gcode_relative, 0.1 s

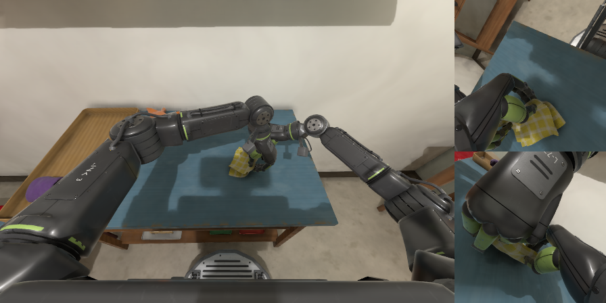R 525 -123 816, 11 29 -95, 33 89 31, 0, tips 16 41 123, 24 56 125, 6 55 125, -10 43 56, -22 42 51. L 432 -91 831, 13 38 -92, 31 86 40, 1, tips 16 -42 123, 23 -57 124, 6 -58 125, -10 -43 56, -22 -42 51. Base. Head 0 51. Camera 99 -2 1331, 62 0 -78, 0 -100 0

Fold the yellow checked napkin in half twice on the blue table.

T1 G91 G1 X-2.2 Y-6.6 Z-4.3 A-0.4 B0.2 C0.0 S0.0
T2 G91 G1 X-2.1 Y-5.7 Z-4.6 A-0.3 B0.1 C0.0 S0.0
